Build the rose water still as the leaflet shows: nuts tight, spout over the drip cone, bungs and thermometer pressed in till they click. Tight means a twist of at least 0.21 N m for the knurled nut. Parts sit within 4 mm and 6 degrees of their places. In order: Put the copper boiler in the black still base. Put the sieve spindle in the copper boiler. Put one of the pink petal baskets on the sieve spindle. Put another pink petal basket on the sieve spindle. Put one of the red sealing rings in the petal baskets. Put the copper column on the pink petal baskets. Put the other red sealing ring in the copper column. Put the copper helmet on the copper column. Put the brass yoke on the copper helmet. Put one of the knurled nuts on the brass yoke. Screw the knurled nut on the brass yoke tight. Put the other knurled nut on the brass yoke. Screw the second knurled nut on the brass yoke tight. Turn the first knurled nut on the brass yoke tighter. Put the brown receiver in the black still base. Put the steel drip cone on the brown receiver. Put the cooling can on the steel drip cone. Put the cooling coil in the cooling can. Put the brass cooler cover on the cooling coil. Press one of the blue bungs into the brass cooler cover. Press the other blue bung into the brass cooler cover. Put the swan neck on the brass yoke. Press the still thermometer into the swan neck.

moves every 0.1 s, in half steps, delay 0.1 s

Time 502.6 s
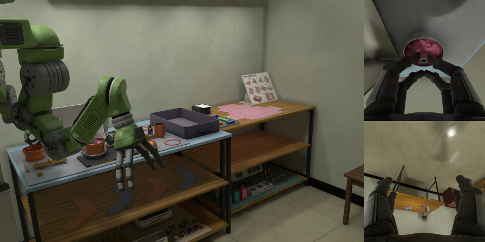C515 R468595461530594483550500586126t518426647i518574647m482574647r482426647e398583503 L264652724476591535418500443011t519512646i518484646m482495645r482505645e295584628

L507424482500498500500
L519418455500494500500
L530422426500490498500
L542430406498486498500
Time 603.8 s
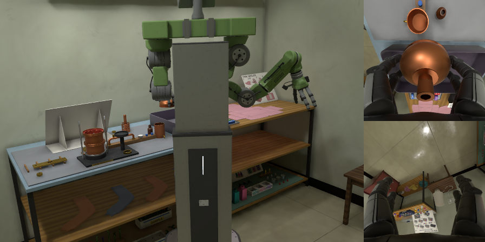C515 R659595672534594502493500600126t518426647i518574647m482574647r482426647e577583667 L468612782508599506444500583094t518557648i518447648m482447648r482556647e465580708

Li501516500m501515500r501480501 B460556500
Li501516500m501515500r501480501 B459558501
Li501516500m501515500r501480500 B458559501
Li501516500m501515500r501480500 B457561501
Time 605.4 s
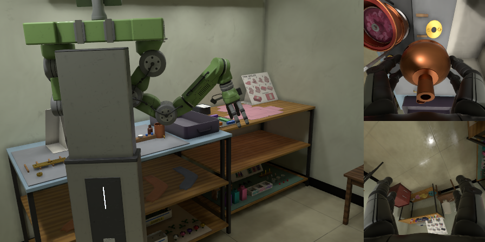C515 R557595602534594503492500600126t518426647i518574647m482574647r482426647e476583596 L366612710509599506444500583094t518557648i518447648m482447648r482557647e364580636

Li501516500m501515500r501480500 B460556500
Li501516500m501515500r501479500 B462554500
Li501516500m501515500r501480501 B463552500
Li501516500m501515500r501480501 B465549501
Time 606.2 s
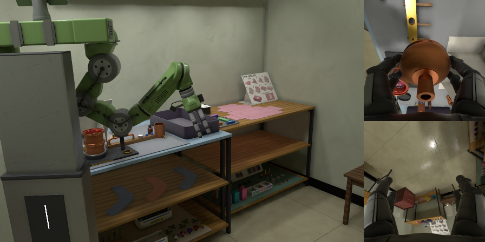C515 R514594572534594503492500600126t518426647i518574647m482574647r482426647e433583566 L323612680509599506443500582094t518557648i518447648m482447648r482556647e321580606

Li501516500m501515501r501480501 B477532501
Li501516500m501515501r501480501 B479529500
Li501516500m501515500r501480501 B482525500
Li501516500m501515500r501480501 B485521500
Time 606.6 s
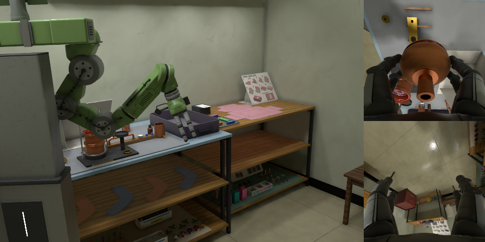C515 R501595562534594503492500600126t518426647i518574647m482574647r482426647e419583556 L309612670509599506443500582094t518557648i518447648m482447648r482556647e307580596

Li501516500m501515500r501480501 B488517500
Li501516500m501515500r501479501 B491513500
Li501516500m501515500r501479500 B494509500
Li501516500m501515500r501479500 B497505500
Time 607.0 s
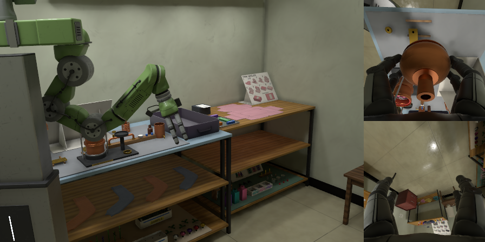C515 R493594557534594503492500600126t518426647i518574647m482574647r482426647e412583551 L301612664509599506443500582094t518557648i518447648m482447648r482557647e300580591

Li501516500m501515500r501480500
Li501516500m501515500r501480500
Li501516500m501515500r501480500
Li501516500m501515500r501480500
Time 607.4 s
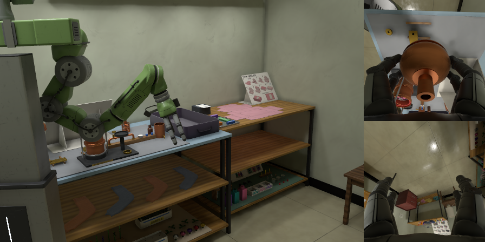C515 R492595556534594503492500600126t518426647i518574647m482574647r482426647e411583550 L300612664509599506443500582094t518557648i518447648m482447648r482556647e299580590

Li501516500m501515500r501480501
Li501516500m501515501r501480501
Li501516500m501515501r501480501
Li501516500m501515501r501480501
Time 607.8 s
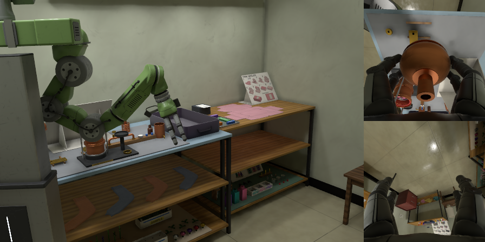C515 R492595556534594503492500600126t518426647i518574647m482574647r482426647e411583550 L300612664508599506443500582094t518557648i518447648m482447648r482556647e299580590

Li501516500m501515500r501480501
Li501516500m501515500r501480501
L504496498i501516500m501515500r501480501
L520490497500504500500i501516500m501515500r501479501
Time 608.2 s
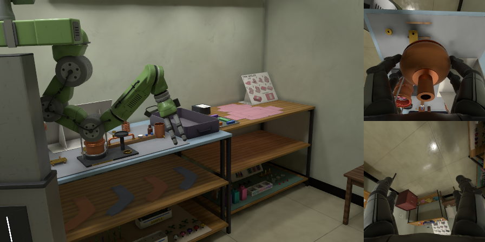C515 R492595556534594503492500600126t518426647i518574647m482574647r482426647e411583550 L301612664508599506443500582094t518557648i518447648m482447648r482557647e299580590

Re500502500 L544484499500510500500i501516500m501515500r501479500e516480501
L578474505500518500500i501516500m501515500r501479500
L604468508502524500500i501516500m501515500r501479500
L619458515502526500500i501516500m501515500r501480500
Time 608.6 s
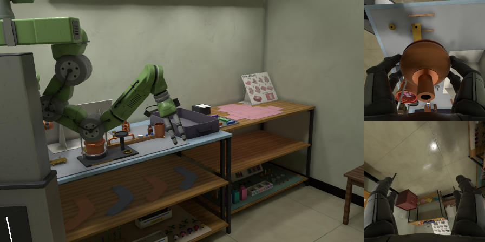C515 R492595556534594503492500600126t518426647i518574647m482574647r482426647e411583550 L312608665509600505451500587094t518557648i518447648m482447648r482556647e302576591

L623448519500526498500i501516500m501515500r501480500
L623442521500526498500i501516500m501515500r501480500
L623442521502526498500i501516500m501515500r501480500
L623448521502526498500i501516500m501515501r501480501
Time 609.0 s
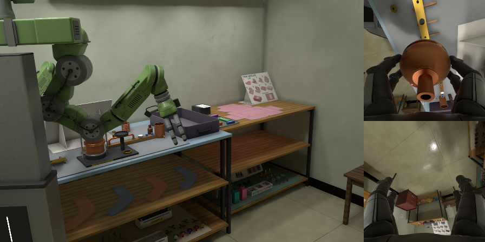C515 R492595556534594503492500600126t518426647i518574647m482574647r482426647e411583550 L337599669509600503468500595094t518557648i518447648m482447648r482556647e312568598

L623458523502526498500i501516500m501515501r501480501
L617476525500524498500i501516500m501515501r501480501
L605496526500520498500i501516500m501515500r501480501
L579524519502514498500i501516500m501515500r501480501
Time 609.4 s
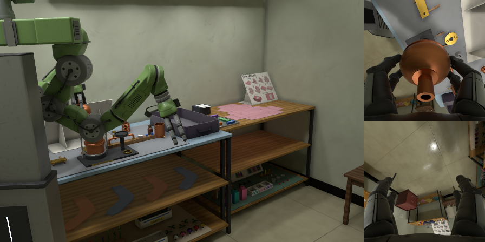C515 R493595556534594503492500600126t518426647i518574647m482574647r482426647e411583550 L362593675510600500485501599094t518557648i518447648m482447648r482556647e326559608

L554552509504510496500i501516500m501515500r501480501
L526584502i501516500m501514500r501479501
L508598500502502496500i501516500m501514500r501479500
L496586498i501516500m501515500r501479500
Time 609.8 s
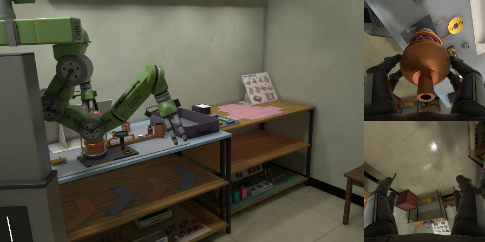C515 R493595556534594503492500600126t518426647i518574647m482574647r482426647e411583550 L373606677510599500492500600094t518557648i518447648m482447648r482556647e333563611

L492558500i501516500m501515500r501480500
L492530498i501516500m501515500r501480500
Li501516500m501515500r501480500
Li501516500m501515500r501480500
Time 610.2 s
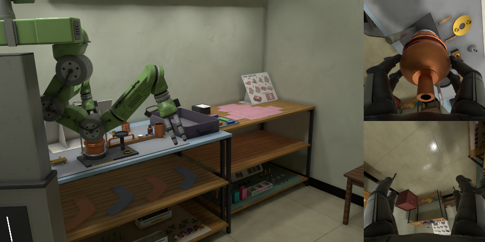C515 R492595556534594503492500600126t518426647i518574647m482574647r482426647e411583550 L373617677511599501492500600094t518557648i518447648m482447648r482556647e332570610

Li501516500m501515500r501480500
Li501516500m501515500r501480500
Li501516500m501515501r501480501
Li501516500m501515501r501480501
L498496498i501516500m501515501r501480501
Li501516500m501515500r501480501
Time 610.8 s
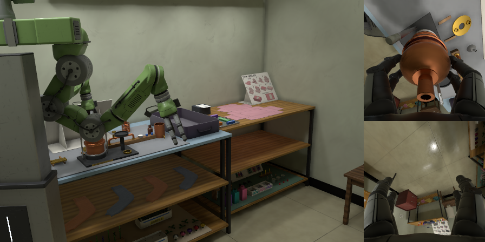C515 R492595556534594503492500600126t518426647i518574647m482574647r482426647e411583550 L373617677511599501492500600094t518557648i518447648m482447648r482556647e331571610

L498496498i501516500m501515500r501480501
L498498498i501516500m501515500r501480501e502510504
L494504496502500498500i501516500m501515500r501479500e496520500
L492510494502500494500i501516500m501515500r501479500e492524496
L494506496i501516500m501515500r501479500e492512496
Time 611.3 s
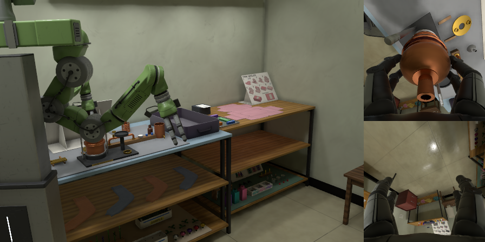C515 R492595556534594503492500600126t518426647i518574647m482574647r482426647e411584550 L372617677512599501492500600094t518557648i518447648m482447648r482556647e331573610

Li501516500m501515500r501480500e498502500
Li501516500m501515500r501480500
Li501516500m501515500r501480500
Li501516500m501515500r501480500
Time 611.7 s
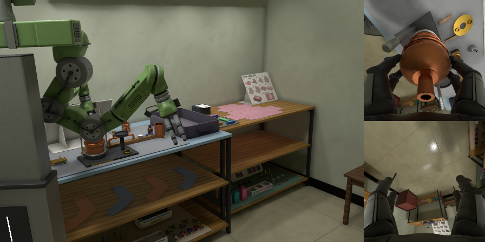C515 R492595556534594503492500600126t518426647i518574647m482574647r482426647e411584550 L372619677514599502492499600094t518557648i518447648m482447648r482556647e330575609

Li501516500m501515500r501480500
Li501516500m501515501r501480501
Li501516500m501515501r501480501
Li501516500m501515501r501480501
Li501516500m501515500r501480501
Li501516500m501515500r501480501
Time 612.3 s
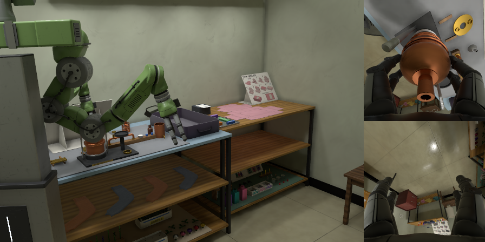C515 R492595556534594503492500600126t518426647i518574647m482574647r482426647e411584550 L372619677514599502492499600094t518557648i518447648m482447648r482556647e330575609

L496498498i501516500m501515500r501480501
L496502498i501516500m501515500r501479500
L496506498i501515500m501515500r501479500
L496506498i501516500m501515500r501479500
L496506498i501516500m501515500r501480500
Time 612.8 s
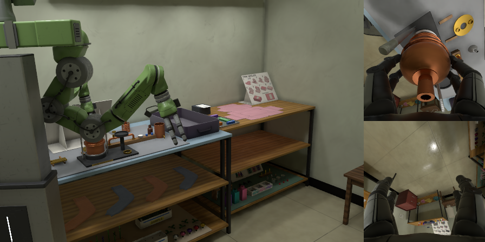C515 R492595556534594503492500600126t518426647i518574647m482574647r482426647e411584550 L372620677514599502492499600094t518557648i518447648m482447648r482556647e330575609

Li501516500m501515500r501480500
L498500498i501516500m501515500r501480500
L498496498i501516500m501515500r501480500
Li501516500m501515500r501480500
Li501516500m501515500r501480500
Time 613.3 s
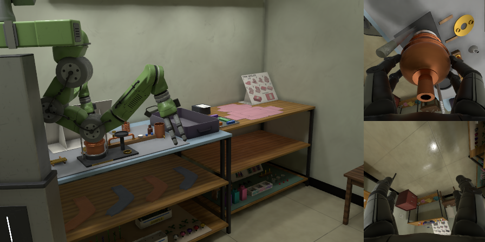C515 R492595556534594503492500600126t518426647i518574647m482574647r482426647e411584550 L372620677514599502492499600094t518557648i518447647m482447648r482556647e330575609

Li501516500m501515501r501480501
Li501516500m501515501r501480501
Li501516500m501515501r501480501
L498498498t500495501i501509501m501508501r501489501
Lt500499500i500501500m500501500r500499500
L498498496t500501500i500499500m500499500r500501500
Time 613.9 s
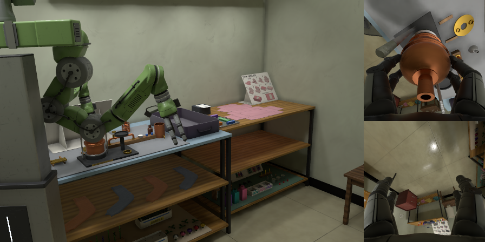C515 R492595556534594503492500600126t518426647i518574647m482574647r482426647e411584550 L372621677514599502492499600095t518558648i518446648m482446648r482557647e330575609

L496500496t500502500i500499500m500499500r500502500
Lt500502500i500498500m500498500r500502500
L496500498t500502500i500497500m500497500r500502500
L498492500t500506500i500491500m500492500r500507500
L498476498t500505499m500492499
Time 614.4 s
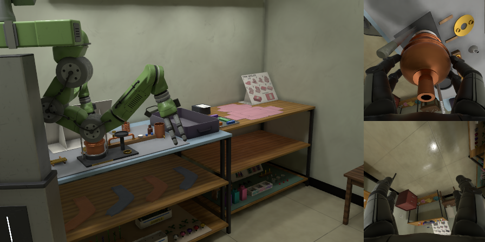C515 R492595556534594503492500600126t518426647i518574647m482574647r482426647e411584550 L372621677514599502492499600100t518560648i518444648m482444648r482560647e330576608

L500452498i500494499r500504500
L500426500i500497499m500497499
L500416500t500500499r500499499
L498428500
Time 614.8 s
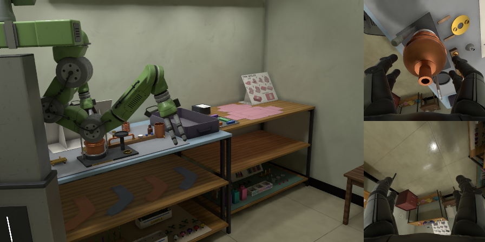C515 R492595556534594503492500600126t518426647i518574647m482574647r482426647e411584550 L372612677514599502492499600113t518565647i518436647m482436647r482566647e330572610

L496454498
Lm500499500
hold
L498498498
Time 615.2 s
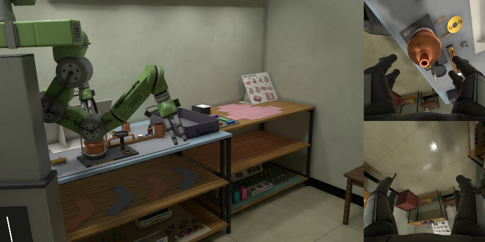C515 R493595556534594503492500600126t518426647i518574647m482574647r482426647e411584550 L372602678514599502492499600113t518565647i518435647m482436647r482564646e331566611

hold
L498492498t500495500i500505500m500504500r500494500
L496480496t500489500i500510500m500510500r500488500
L484472493500498500500t500488500i500512500m500511500r500487500
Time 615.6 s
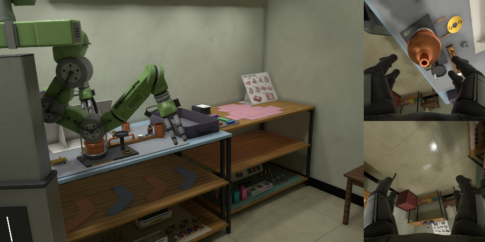C515 R492595556534594503492500600126t518426647i518574647m482574647r482426647e411584550 L372601678514599502492499600108t518562647i518438647m482437647r482562646e331566611

L461476486500492502500i500512500m500511500r500487500
L433488474498486504500t500495500i500512500m500511500r500487498
L404500466496478506500t500496500i500512496m500511498r500487493
L386520457496474506500t500495500i500512492m500511495r500487488
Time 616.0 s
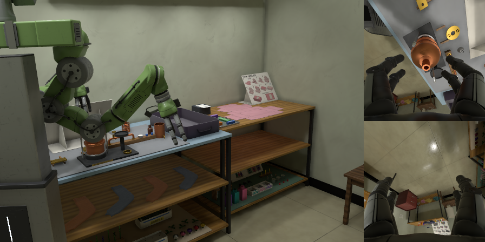C515 R493595556534594503492500600126t518426647i518574647m482574647r482426647e411584550 L363597674512599503485499599083t518551647i518452647m482451647r482545645e328565609

L385544451498472508500t500493500i500513486m500512489r500489487
L393564451498472508500t500491496i500508490m500512486r500496494
L400576460496470508500t500491492i500503493m500504493r500497495
L402584468494470508500t500491489i500502496m500503494
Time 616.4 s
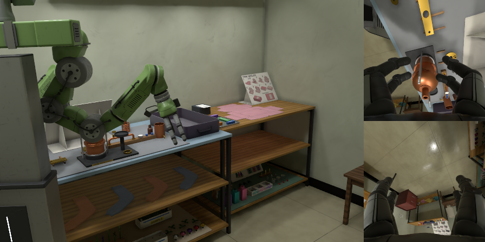C515 R492595556534594503492500600126t518426647i518574647m482574647r482426647e411584550 L340606665508600504465499594059t518542645i518467634m482467635r482533633e316574597

L401588472495472510500t500493491m500501497
L407594474495474510500t500497494m500502497
L423602479496478508500t500498496
L445610487498484506500t500497496
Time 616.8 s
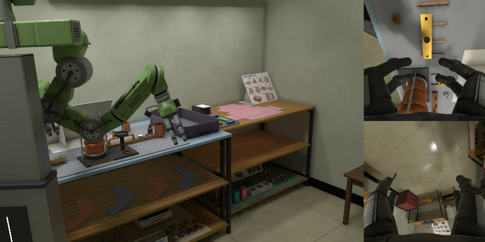C515 R492595556534594503492500600126t518426647i518574647m482574647r482426647e411584550 L321625660502600501448500585049t518534634i518469631m482468631r482531631e308587588

L470616494t500498501i500503499m500504499r500497499
L488606499t500501501i500499500m500500499r500501500
L498580500t500499499i500499500m500499500r500501500
L500548500
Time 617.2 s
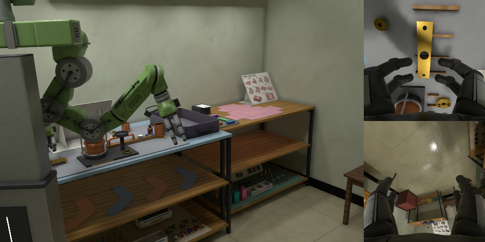C515 R492595556534594503492500600126t518426647i518574647m482574647r482426647e411584550 L315648659500600500444500583047t518533633i518470630m482470630r482530630e305599584

L500520498
hold
hold
hold
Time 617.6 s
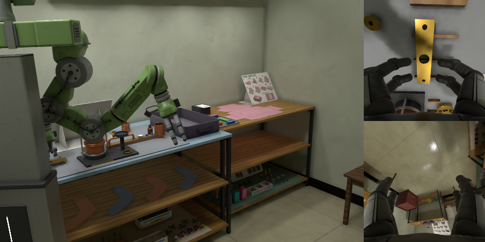C515 R492595556534594503492500600126t518426647i518574647m482574647r482426647e411584550 L316652659500600500444500583046t518531631i518468630m482468630r482532630e305601583

L500498500
hold
hold
hold
L504522502500498498500
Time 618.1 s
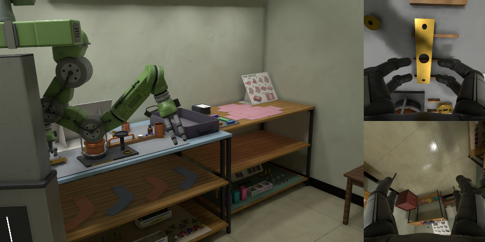C515 R492595556534594503492500600126t518426647i518574647m482574647r482426647e411584550 L316652659500600501444499583046t518531631i518468630m482468631r482532630e305601583

L510544505
L508558502
L504552500
L500534498
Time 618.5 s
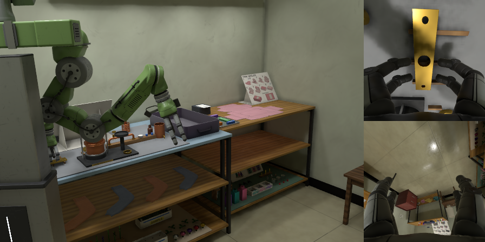C515 R492595556534594503492500600126t518426647i518574647m482574647r482426647e411584550 L317661660500600500443500582047t518531631i518468630m482468631r482532630e306602584

hold
hold
hold
L498498496t500496500i500505500m500505500r500495500
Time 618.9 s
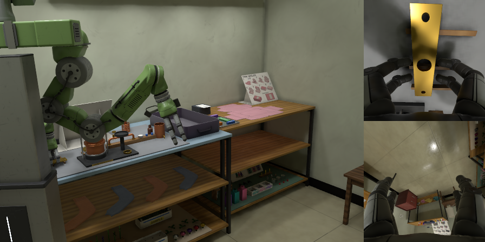C515 R492595556534594503492500600126t518426647i518574647m482574647r482426647e411584550 L317664660500600500443500582047t518531631i518468630m482468631r482532630e306602583

hold
L496500496t500495500i500505500m500505500
Lt500495500i500505500m500505500r500495500
Lt500501500i500505500m500505500r500495500
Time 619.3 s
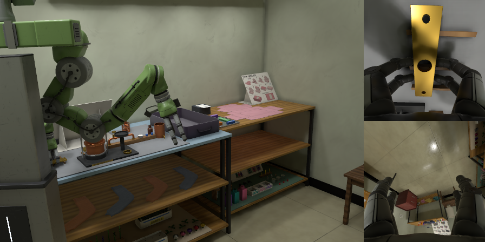C515 R492595556534594503492500600126t518426647i518574647m482574647r482426647e411584550 L317664659500600501443500582038t518527631i518473630m482473631r482527630e306603583

L500500498t500500499i500503499m500503499r500498499
Lt500496498i500508497m500508497r500493497
L500500498t500492496i500512494m500512494r500488494
Lt500491496i500513494m500513494r500486494
Lt500492497i500512495m500512495
hold
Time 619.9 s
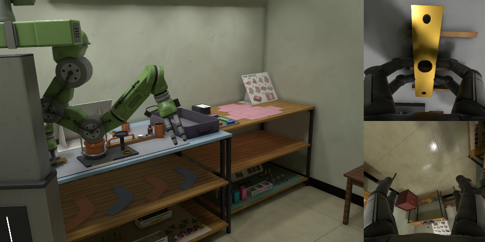C515 R492595556534594503492500600126t518426647i518574647m482574647r482426647e411584550 L317664659500600500443500582035t518526630i518475630m482475630r482526630e306603583

hold
L500488498
L500472500
L500444500
L500416498
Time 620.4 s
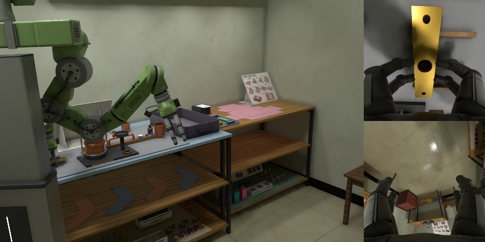C515 R492595556534594503492500600126t518426647i518574647m482574647r482426647e411584550 L317662659501600500443500582035t518526630i518475630m482475630r482526629e306602583

L502386498
L506368504
L519368521
L532378540
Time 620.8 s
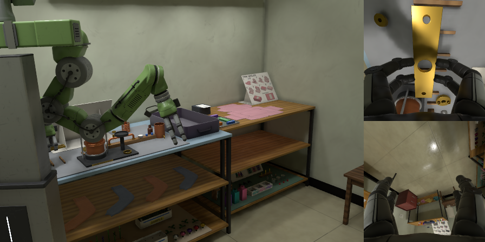C515 R492595556534594503492500600126t518426647i518574647m482574647r482426647e411584550 L318641659501600501443499582035t518526630i518475630m482475630r482526629e306598585

L545388557
L554396567
L566400566
L577402559
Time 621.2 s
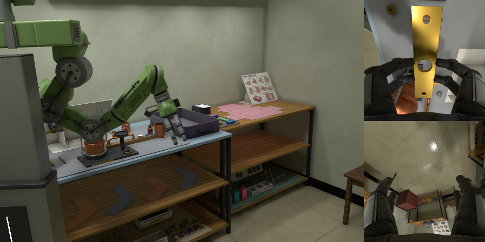C515 R492595556534594503492500600126t518426647i518574647m482574647r482426647e411584550 L326619670500600500443500582035t518526630i518475630m482475630r482526629e311583599

L591408546
L606416534
L621426517
L628442500
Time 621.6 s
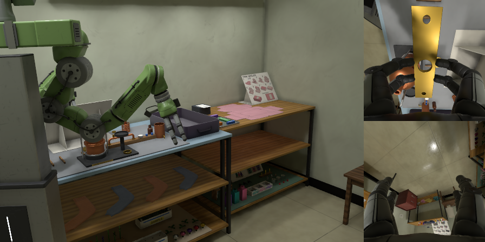C515 R492595556534594503492500600126t518426647i518574647m482574647r482426647e411584550 L345601681500600500443500582035t518526630i518475630m482475630r482526629e322565613

L623466483
L610486477
L575512480
L539532488500500498500
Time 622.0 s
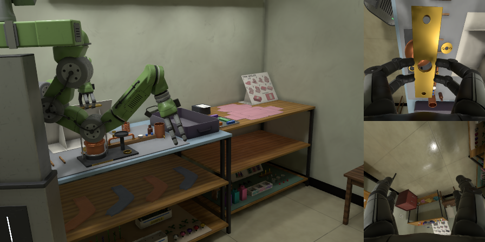C515 R493595556534594503492500600126t518426647i518574647m482574647r482426647e411584550 L370594680500600500443500582035t518526630i518475630m482475630r482526629e336557616

L510548493
L500550496
L498532496
L498510496
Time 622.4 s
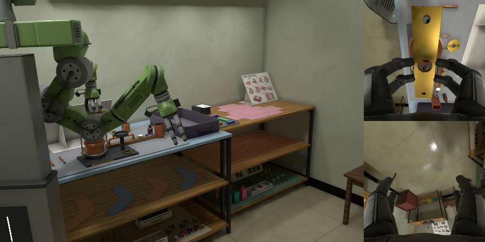C515 R492595556534594503492500600126t518426647i518574647m482574647r482426647e411584550 L376602679500600499443501582034t518526630i518475630m482475630r482526629e338562615

hold
hold
hold
hold
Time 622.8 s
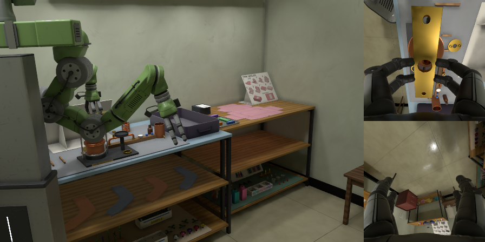C515 R493595556534594503492500600126t518426647i518574647m482574647r482426647e411584550 L376604679501600500443500582034t518526630i518475630m482475630r482526629e338563615

hold
hold
hold
L496494496
hold
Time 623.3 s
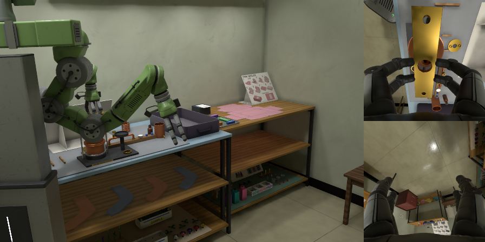C515 R492595556534594503492500600126t518426647i518574647m482574647r482426647e411584550 L376604679501600500443501582034t518526630i518475630m482475630r482526629e338563615

hold
hold
L492498500500500504500
L488500501500500508500
L488504501
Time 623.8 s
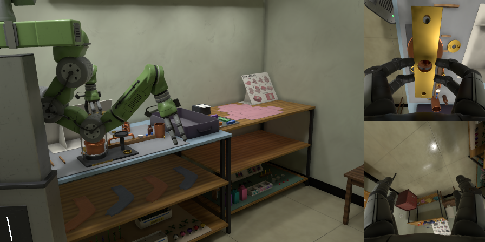C515 R492595556534594503492500600126t518426647i518574647m482574647r482426647e411584550 L375604679499600500443500582034t518526630i518475630m482475630r482526629e338563615

L492508500500500504500
L494504498
hold
hold
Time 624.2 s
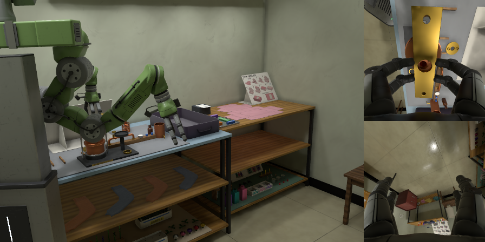C515 R493595556534594503492500600126t518426647i518574647m482574647r482426647e411584550 L374606679496600499443499582034t518526630i518475630m482475630r482526629e338563615

L498496498
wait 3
L498496496
L500498494
L502498494498498500500
